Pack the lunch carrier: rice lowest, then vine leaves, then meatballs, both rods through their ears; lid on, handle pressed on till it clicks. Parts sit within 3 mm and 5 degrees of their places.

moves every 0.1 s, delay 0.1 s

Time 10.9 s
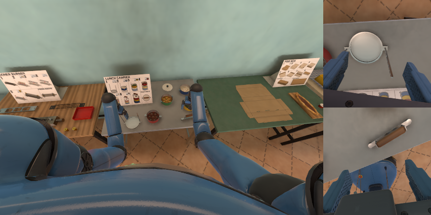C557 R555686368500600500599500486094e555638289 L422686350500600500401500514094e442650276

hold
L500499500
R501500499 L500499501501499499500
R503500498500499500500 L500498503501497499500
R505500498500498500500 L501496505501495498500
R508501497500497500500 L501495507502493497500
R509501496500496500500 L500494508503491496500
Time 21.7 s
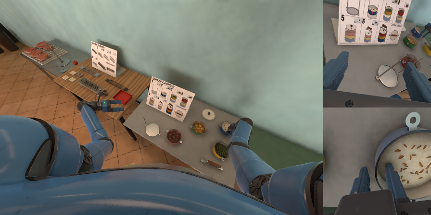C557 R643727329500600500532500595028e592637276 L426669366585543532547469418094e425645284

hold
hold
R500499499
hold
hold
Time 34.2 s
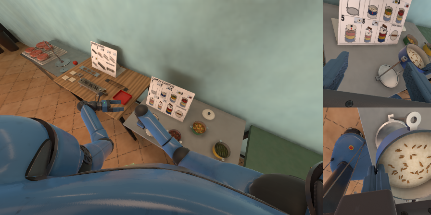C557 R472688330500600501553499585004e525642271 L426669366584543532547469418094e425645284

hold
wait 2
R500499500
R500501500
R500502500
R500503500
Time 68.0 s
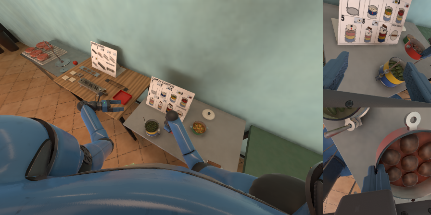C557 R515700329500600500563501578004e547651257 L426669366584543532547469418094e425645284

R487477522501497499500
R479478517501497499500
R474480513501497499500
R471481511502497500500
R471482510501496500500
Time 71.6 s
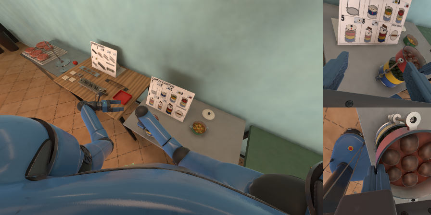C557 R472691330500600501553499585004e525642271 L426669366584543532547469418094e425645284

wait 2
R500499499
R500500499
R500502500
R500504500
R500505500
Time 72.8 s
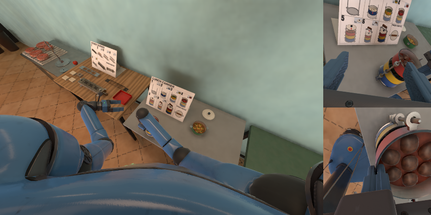C557 R472698330500600501553499585004e526642271 L426669366584543532547469418094e425645284

R500508500
R500506500
R500505500
R500504500
R500502500
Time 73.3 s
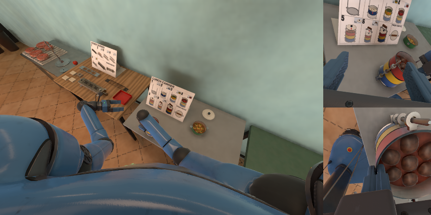C557 R472703330500600501553499585004e526642271 L426669366584543532547469418094e425645284

hold
R500499500
hold
R500499500
hold
R500500500500500500522
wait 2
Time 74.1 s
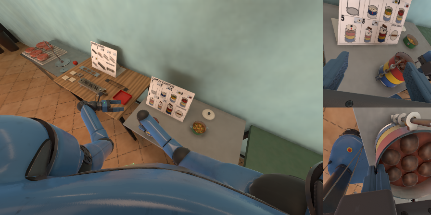C557 R472703331500600501553500585009e525642271 L426669366584543532547469418094e425645284

hold
hold
hold
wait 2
R501496499
R500492499
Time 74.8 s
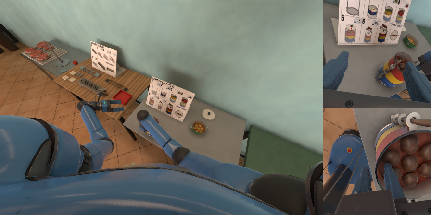C557 R472703331500600501553499585026e526642271 L426669366584543532547469418094e425645284

R500487500
R500482500
R501478499499500500500
R503477498
R504478498
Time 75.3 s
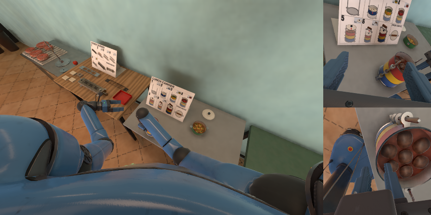C557 R472695330500600501553500585026e526642271 L426669366584543532547469418094e425645284

R505481497
R504486497
R502492498
R501496499
hold
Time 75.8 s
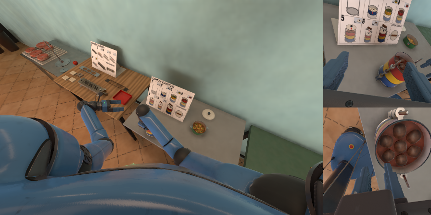C557 R474686329500600500553500585026e526643271 L426669366584543532547469418094e425645284

hold
hold
R502500500500501500524
R504500501
R507500501500502500500
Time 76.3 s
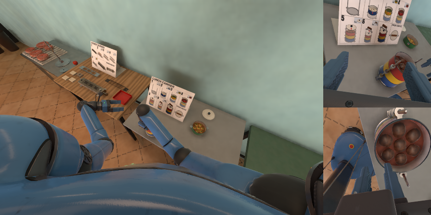C557 R475686329500600500554500584026e527643270 L426669366584543532547469418094e425645284

R511499502500504501500
R516500503501505501500
R520500503501506500500
R524499504500508500500
R527500505500509501500
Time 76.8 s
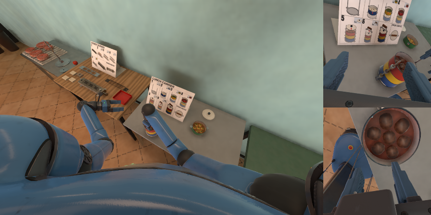C557 R484686331499600501563500578050e532645269 L426669366585543532547469418094e425645284

R531500506501510501500
R536500507501511501500
R540500508501511500500
R543500508501512500500
R547500510501513500500
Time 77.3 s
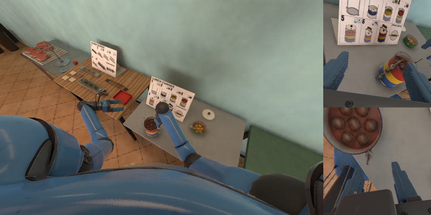C557 R505686335497600503578500563050e541649265 L426669366585543532547469418094e425645284

R549501511501514500500
R549502511501514500500
R548501512502513500500
R548501511501513500500
R548502510501513500500
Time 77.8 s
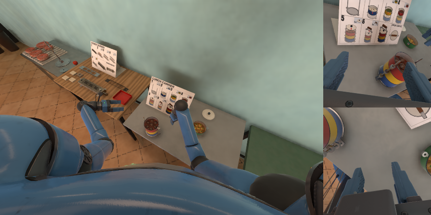C557 R529687340497600506590500543050e548650263 L426669366584543532547469418094e425645284

R548501510501513500500
R548501511501513500500
R548501512502513500500
R548501513502513500500
R547501516501513499500
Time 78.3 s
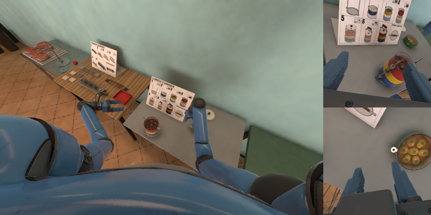C557 R558688347498600509599501517050e556650265 L426669366584543532547469418094e425645284

R546500519500513499500
R545500523501513500500
R544500525501512500500
R542500526501512499500
R541499527501512499500
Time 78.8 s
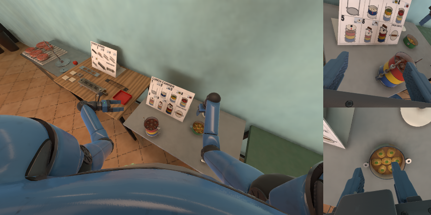C557 R581688358500600509600501495050e563646275 L426669366584543532547469418094e425645284

R539499527500511499500
R538500526500511499500
R535500524501510499500
R531499522501509500500
R527499519501508500500
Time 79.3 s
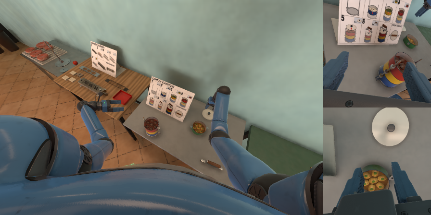C557 R602688372502600509597500475050e573635290 L426669366584543532547469418094e425645284

R524499517501507499500
R521499515501506499500
R517499512501505500500
R514499509500504500500
R511499507500503500500
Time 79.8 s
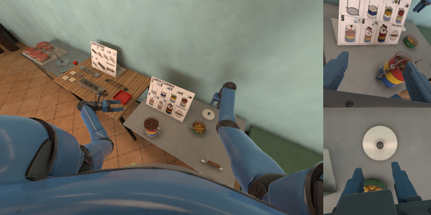C557 R613688380503599510593500463050e580625300 L426669366584543532547469418094e425645284

R507499505
R504500503501501500500
hold
hold
hold
hold
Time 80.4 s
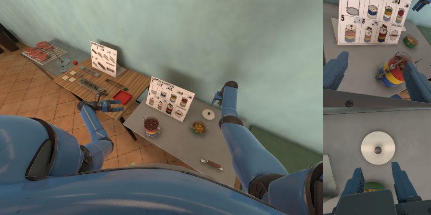C557 R616688382504599510592501461050e583620303 L426669366584543532547469418094e425645284

hold
hold
R499500501
hold
R500499500
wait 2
R500503499e500503500 L500503500e500503500
R500509500e500509500 L500509500e500509500
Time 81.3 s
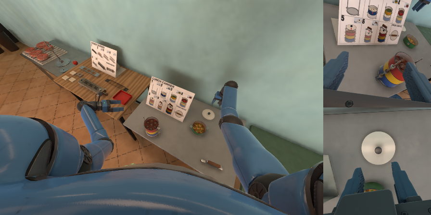C557 R616688382504599510592501461050e583620304 L426669366584543532547469418094e425645284

R500516500e500516500 L500515500e500517500
R500521500e500520501 L500521500e500521500
R500525500e500520501 L500525500e500521500
R500524500e500519501 L500524500e500520500
R500521500e500519501 L500521500e500520500
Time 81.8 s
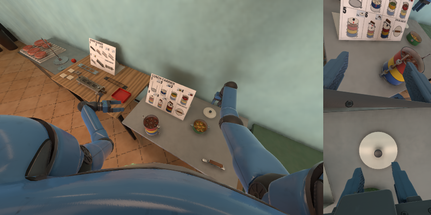C557 R616690382504599510592501461050e583620304 L426671366584543532547469418094e425645284

R500519500e500520500 L500520499e500520500
R500519500e500520500 L500520499e500520500
R500520500e500520500 L500520500e500520500
R500520500e500520500 L500519500e500520500
R500519500e499520500 L500519500e500520500
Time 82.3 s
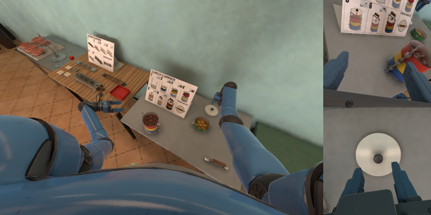C557 R616690383504599510592501461050e583618304 L426671367584543532547469418094e425644284

R500518499e499521500 L500518500e500520500
R500520499e500520500 L500519500e500520500
R500519500e500520500 L500519499e500520500
R500518500e500520500 L500519499e500520500
R500516500e499521500 L500516500e500520500
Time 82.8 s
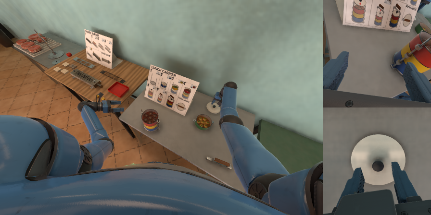C557 R616690383504599510592501461050e583620304 L426671366585543532547469418094e425645284

R500512500e499519499 L500511500e500518500
Re499511500 L500505500
hold
hold
hold
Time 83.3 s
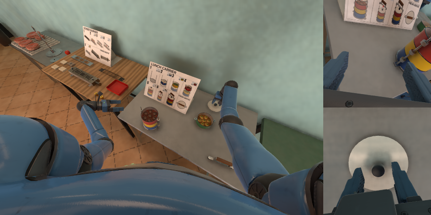C557 R616688383504599510592500461050e583620304 L426669366584543532547469418094e425645284

hold
R500502499
R500503499
R500505499
R500507499
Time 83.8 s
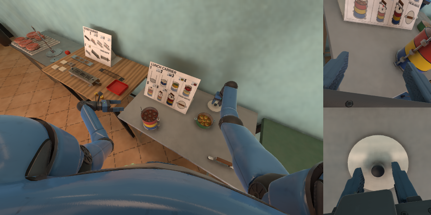C557 R616689382504599510592501461050e583620303 L426669366584543532547469418094e425645284

R500508499
R500507499
R500506499
hold
R500501500
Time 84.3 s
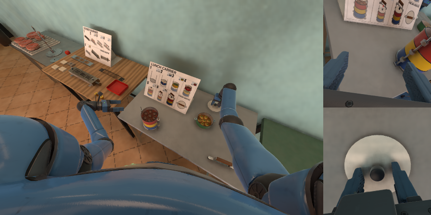C557 R616693382504599510592501461050e583620304 L426669366584543532547469418094e425645284

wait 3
R500500500500500500460
R500500500500500500460
R500500500500500500460
hold
R500499499500500500463
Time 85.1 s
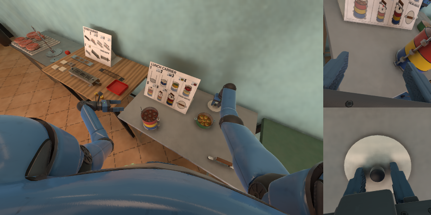C557 R616693382504599510592501461030e583619304 L426669366584543532547469418094e425645284

hold
hold
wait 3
R500498500 L500498500
R500493500e500493501 L500494500e500493500
R500487500e500485501 L500487499e500486500
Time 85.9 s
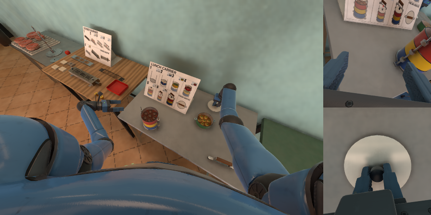C557 R616693382504599510592501461023e583619304 L426669366584543532547469418094e425644284

R500481500e499481500 L500481499e500481500
R499476499e499482499 L500477499e500480500
R500474499e499481499 L500475499e500479500
R500476499e499480500 L500476500e500479500
R500478500e500480500 L500478500e500479500
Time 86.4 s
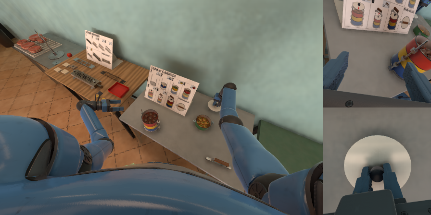C557 R616691382504599510592500461023e583619304 L426667366584543532547469418094e425644284

R500479500e499480500 L500479500e500480500
R500479500e500480500 L500480499e500480500
R500479500e500480500 L500480499e500480500
R500480500e500480500 L500480500e500480500
R500480499e499480500 L500480500e500480500
